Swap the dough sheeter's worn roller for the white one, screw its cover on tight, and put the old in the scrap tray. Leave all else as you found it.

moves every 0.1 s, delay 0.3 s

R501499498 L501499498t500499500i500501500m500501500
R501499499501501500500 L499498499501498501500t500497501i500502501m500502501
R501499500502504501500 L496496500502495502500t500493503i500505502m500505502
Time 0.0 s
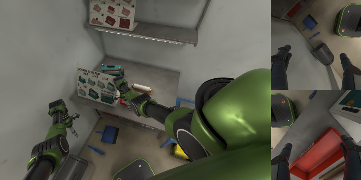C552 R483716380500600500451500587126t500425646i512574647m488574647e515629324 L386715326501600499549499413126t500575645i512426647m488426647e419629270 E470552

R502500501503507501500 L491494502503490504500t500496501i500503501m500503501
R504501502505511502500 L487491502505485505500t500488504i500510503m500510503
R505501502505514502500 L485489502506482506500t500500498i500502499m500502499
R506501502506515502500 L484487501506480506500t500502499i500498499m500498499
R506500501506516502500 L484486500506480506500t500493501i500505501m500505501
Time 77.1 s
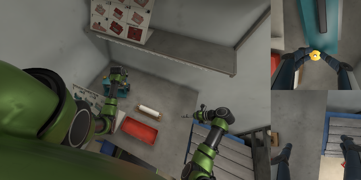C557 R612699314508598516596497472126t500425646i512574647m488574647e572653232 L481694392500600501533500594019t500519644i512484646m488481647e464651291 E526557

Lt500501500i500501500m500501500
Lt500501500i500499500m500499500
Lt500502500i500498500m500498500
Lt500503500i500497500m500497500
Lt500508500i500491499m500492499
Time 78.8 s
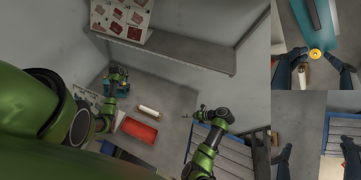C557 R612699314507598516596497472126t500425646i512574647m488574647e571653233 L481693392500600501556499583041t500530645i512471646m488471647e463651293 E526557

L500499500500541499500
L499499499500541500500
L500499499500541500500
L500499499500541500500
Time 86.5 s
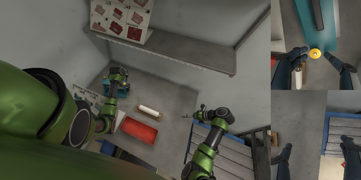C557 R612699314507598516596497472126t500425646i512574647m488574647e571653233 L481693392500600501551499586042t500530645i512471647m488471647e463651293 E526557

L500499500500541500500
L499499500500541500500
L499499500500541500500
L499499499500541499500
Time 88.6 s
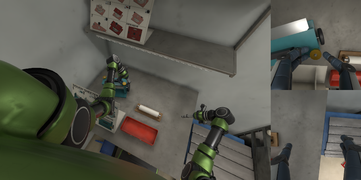C557 R612699314508598516596497472126t500425646i512574647m488574647e571653232 L481694393501600500589499454035t500526645i512474647m488474647e462642314 E526557

Lt500501500i500505500m500505500
Lt500501500i500505500m500501500
Lt500497499i500501499m500501499
Lt500483494i500510496m500511496
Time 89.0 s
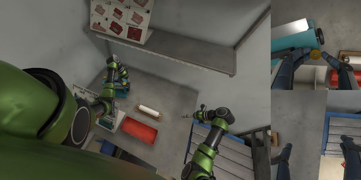C557 R612699314508598516596497472126t500425646i512574647m488574647e571653232 L481693393501600500589499454025t500522646i512480647m488479647e462642314 E526557

Lt500470487i500519492m500521492
Lt500472487i500519492
L499499498500498500500t500471485i500521491m500523490
L499498498500493500500t500472486
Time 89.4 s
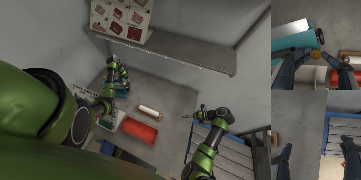C557 R612699314508598516596497472126t500425646i512574647m488574647e571653232 L481694393501600500589499454022t500521645i512482646m488481646e462642314 E526557

L499498498500487500500t500474487i500520492m500523491
L499498498500482500500t500471485i500522490m500525489
L499498498500478500500t500468482i500524489m500528487
L499498498500476500500t500467481i500525488m500529486
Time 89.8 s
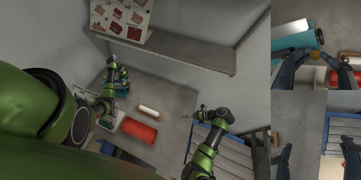C558 R612699314507598516596497472126t500425646i512574647m488574647e571653232 L481694392501600500590499457020t500519644i512483646m488480646e462642313 E526557

L499498498500476500500
L499498497500476499500m500530486
L499497497500476499500
L499497497500476499500
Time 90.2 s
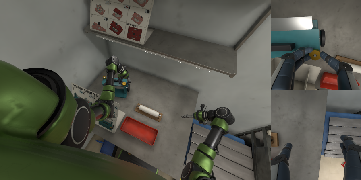C558 R612699314508598516596497472126t500425646i512574647m488574647e571653232 L481694392501600500598499478019t500519644i512484646m488480646e462644310 E526557

L500497497500476500500
L500497497500475500500
L500497497501475500500
L500497497501475500500
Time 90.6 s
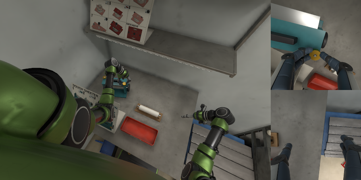C558 R612699314508598516596497472126t500425646i512574647m488574647e571653232 L481694392501600500600499509019t500519644i512484646m488480646e461647304 E526557

L500497497501476500500
L500497497500476500500
L501497497500476499500
L501497497500476499500
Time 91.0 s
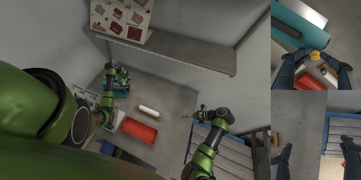C558 R612699314508598516596497472126t500425646i512574647m488574647e571653232 L481694392500600501593499537019t500519644i512484646m488480646e462649299 E526557

L501497498501476499500
L501497498501476500500
L501496498501476500500
L502496498500476500500
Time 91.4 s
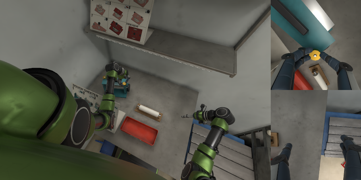C558 R612699314508598516596497472126t500425646i512574647m488574647e571653232 L481694392501600500579499561019t500519644i512484646m488480646e462650296 E526557

L502496498500476500500
L502496498500475500500
L502496498501477500500
L502496498501480500500
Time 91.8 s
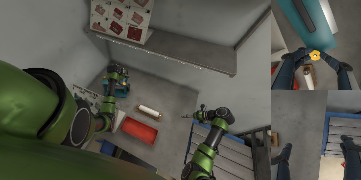C558 R612699314508598516596497472126t500425646i512574647m488574647e571653232 L481694392500600500559500580019t500518644i512484646m488480646e463651293 E526557

L502496498501486499500
hold
hold
L503496499501499500500
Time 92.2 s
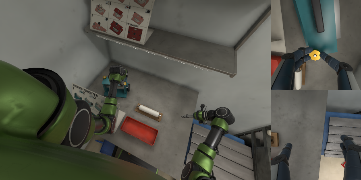C558 R612699314508598516596497472126t500425646i512574647m488574647e571653232 L481694392500600500537500593019t500518644i512484646m488480646e464651291 E526557

hold
hold
Lt500475488i500519492m500524490
Lt500491497i500507498m500508498
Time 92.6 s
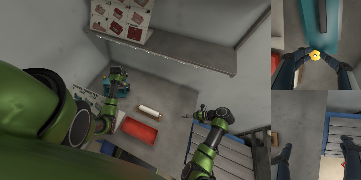C558 R612699314508598516596497472126t500425646i512574647m488574647e571653232 L481694392500600500533500594019t500518644i512484646m488480646e464651291 E526557

Lt500501500i500499500m500499500
Lt500502500i500498500m500498500
Lt500503500i500497500m500497500
Lt500503500i500497500m500497500
Lt500509500i500491499m500494499
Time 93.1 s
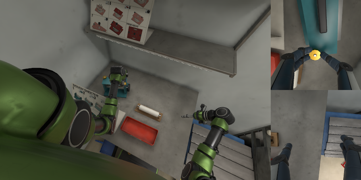C557 R612699314508598516596497472126t500425646i512574647m488574647e571653232 L481693392500600501533499594024t500521645i512481647m488478647e464651291 E526557

L500499499t500507501i500490500m500495500
Li500492500
Li500498500
L499499498500501500500t500501500
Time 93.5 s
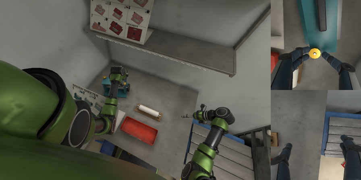C557 R612699314507598516596497472126t500425646i512574647m488574647e571653233 L482693392500600501533499594038t500528645i512473646m488473646e464651292 E526557

L500500498500508500500i500501500
L500500498500516500500
L500501499500526500500
L500500499500534500500
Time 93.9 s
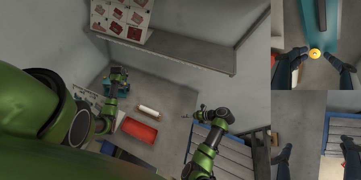C557 R612699314508598516596497472126t500425646i512574647m488574647e571653232 L481693392500600501535499594041t500530645i512471646m488472647e464651291 E526557

L499500499500539500500
L499499499500541499500
L499499499500541499500
L500498500500541499500
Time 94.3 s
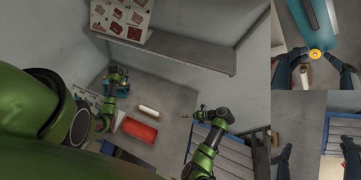C557 R612699314507598516596497472126t500425646i512574647m488574647e571653232 L481693392500600501565499576042t500530645i512471646m488472647e463651294 E526557

L500499499500541500500
L500498500500541500500
L500499499500541500500
L500499499500540500500
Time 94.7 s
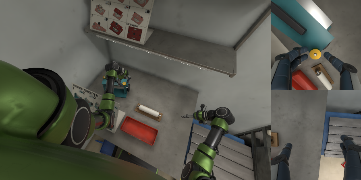C557 R612699314508598516596497472126t500425646i512574647m488574647e571653232 L481693392501600501593499536042t500530645i512471646m488472647e462648300 E526557

L499499499500540500500
L500499499500539500500
L500499498499534500500
L501500498499527500500
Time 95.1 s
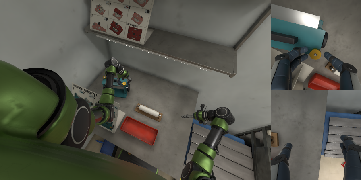C557 R612699314508598516596497472126t500425646i512574647m488574647e571653232 L481693393501600501599499489042t500530645i512471646m488472647e461645308 E526557

L500500498499516500500
L500500498500508500500
L500499499
hold
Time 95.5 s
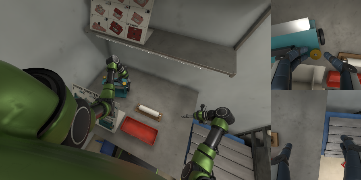C557 R612699314508598516596497472126t500425646i512574647m488574647e571653232 L481694392501600500590499456042t500530645i512471646m488472647e462642313 E526557

hold
Lt500495500i500505500m500505500
hold
Lm500505500
Lt500495500i500504500m500505500
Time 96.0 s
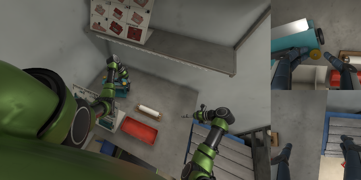C557 R612699314508598516596497472126t500425646i512574647m488574647e571653232 L481694393501600500589499454042t500530645i512471646m488472647e462642314 E526557

Li500504500m500505500
Lt500496500i500504500m500505500
Lt500501500i500504500m500505500
Lt500501500i500504500m500501499
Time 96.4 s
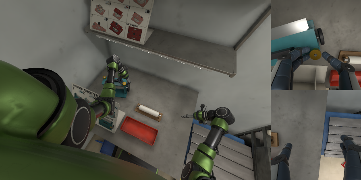C557 R612699314508598516596497472126t500425646i512574647m488574647e571653232 L481694393501600500589499454031t500524645i512476646m488477647e462642314 E526557

Li500504500m500500499
Li500505500
Lt500493498i500504499m500506499
Lt500480492i500514495m500516495
Lt500470485i500522490m500524490
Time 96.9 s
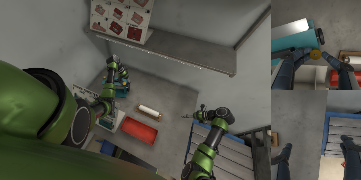C557 R612699314508598516596497472126t500425646i512574647m488574647e571653232 L481694393501600500589499454026t500524646i512481647m488480647e462642314 E526557

Lt500472486i500522490
L500499498500497500500t500477490i500519492m500521492
L500498498500493500500t500474488i500521491m500524490
L500498498500487499500
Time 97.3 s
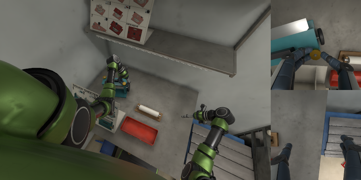C558 R612699314508598516596497472126t500425646i512574647m488574647e571653232 L481694393501600500589499454020t500520644i512483646m488481646e462642314 E526557

L500498498500482499500t500471485i500523489m500527488
L500498498500478499500t500468483i500525488m500529486
L500498498500477500500
L500498498500476500500
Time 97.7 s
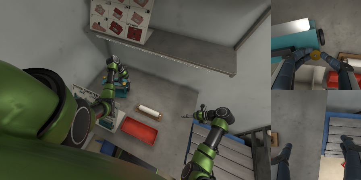C558 R612699314508598516596497472126t500425646i512574647m488574647e571653232 L481694392501600500594499466020t500520644i512484646m488481646e462643312 E526557

L500498497500476500500
L500498497500476499500
L500498498500476499500
L500497498500476499500
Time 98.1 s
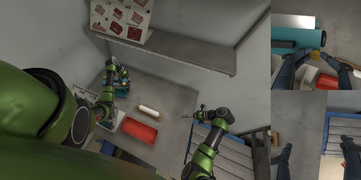C558 R612699314508598516596497472126t500425646i512574647m488574647e571653232 L481694392501600500599499488019t500519644i512485646m488481646e462644309 E526557

L501497498500475500500
L501497497501475500500
L501497498501475500500
L501497498501476500500
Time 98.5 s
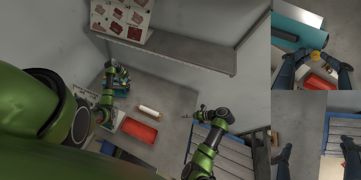C558 R612699314508598516596497472126t500425646i512574647m488574647e571653232 L481694392501600500599499516019t500519644i512485646m488481646e461647304 E526557

L501497498500476499500
L501497498500476499500
L502497498500476499500
L502497498501476500500t500469484m500530485
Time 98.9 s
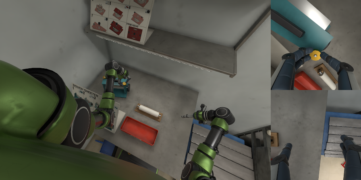C558 R612699314508598516596497472126t500425646i512574647m488574647e571653232 L481694392500600500589500546019t500519644i512485646m488481646e462649299 E526557

L502496498501476500500
L502496498501476500500
L502496498501476500500
L502496499501476500500
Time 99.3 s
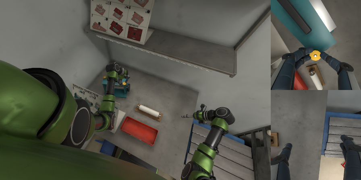C558 R612699314508598516596497472126t500425646i512574647m488574647e571653232 L481694392500600500572500569019t500519644i512485646m488481646e463650295 E526557

L502496499501475500500
L502496499501477500500
L503496499501480500500
L503496499501486499500
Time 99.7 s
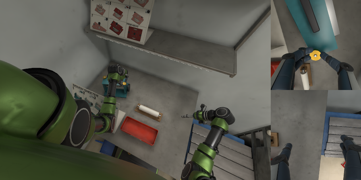C558 R612699314508598516596497472126t500425646i512574647m488574647e571653232 L481694392500600500551500586019t500519644i512485646m488481646e463651292 E526557

hold
hold
hold
hold
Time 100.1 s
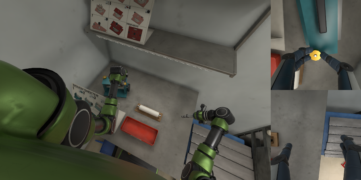C557 R612699314508598516596497472126t500425646i512574647m488574647e572653232 L481694392500600501534499594019t500519644i512485646m488481646e464651291 E526557

Lt500484494i500513495m500516494
Lt500501500i500501500m500501500
L503496500t500501500i500499500m500499500
Lt500502500i500498500m500498500
Lt500503500i500497500m500497500
Lt500508500i500491499m500493499
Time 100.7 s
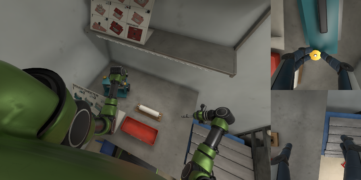C557 R612699314508598516596497472126t500425646i512574647m488574647e572653232 L481693392500600501533499594023t500521644i512482646m488479647e464651291 E526557

Lt500508501i500490499m500493499
Lt500505501i500490499m500495500
Li500496500
hold
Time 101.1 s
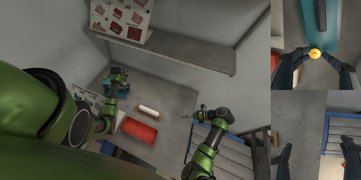C557 R612699314507598516596497472126t500425646i512574647m488574647e571653233 L481693392500600501533499594037t500528644i512474646m488473646e464651292 E526557

L499499498500504500500i500501501
L500500498500511500500
L500500498500521500500
L500500498500530500500
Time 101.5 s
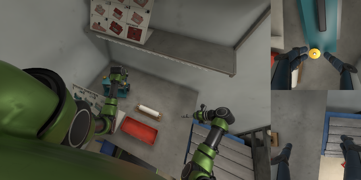C557 R612699314508598516596497472126t500425646i512574647m488574647e571653232 L482693392500600501533499594042t500530645i512470646m488471647e464651292 E526557

L499499499500536500500
L499499499500539500500
L500499499500540500500
L500499499500541500500
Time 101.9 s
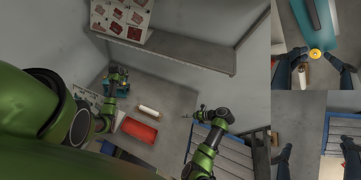C557 R612699314507598516596497472126t500425646i512574647m488574647e571653232 L481693392500600501560499580042t500530645i512471647m488471647e463651293 E526557

L500499499500541500500
L500499499500541499500
L500499499500540499500
L500499500500540499500
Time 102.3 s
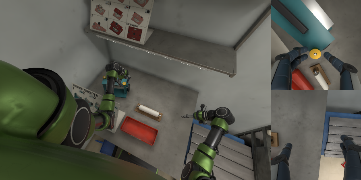C557 R612699314508598516596497472126t500425646i512574647m488574647e571653232 L481693392500600501590500543042t500530645i512471647m488471647e462649299 E526557

L499499499500540500500
L499499499500540500500
L500499499500537500500
L501500499499531500500
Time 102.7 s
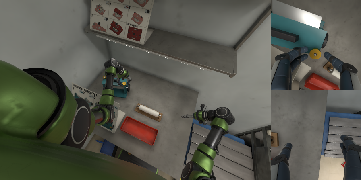C557 R612699314508598516596497472126t500425646i512574647m488574647e571653232 L481693392501600501600499497042t500530645i512471647m488471647e461646307 E526557

L501500498499521500500
L500499498499511500500
hold
L500499499500501500500
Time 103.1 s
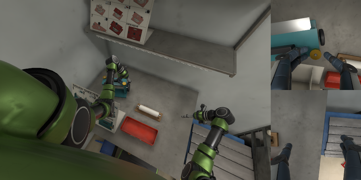C557 R612699314508598516596497472126t500425646i512574647m488574647e571653232 L481693393501600500591499459042t500530645i512471647m488471647e462642313 E526557

L500499499
hold
Lt500497500i500504500m500504500
Lt500496500i500505500m500505500
Lt500496500i500505500m500505500
